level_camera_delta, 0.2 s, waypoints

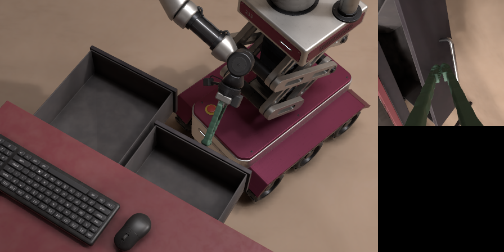R 84 1572 893, -35 74 -57, 38 67 64, 0. Camera 2198, 2 86 51, 100 -2 0

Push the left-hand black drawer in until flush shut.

R497500494500500500501
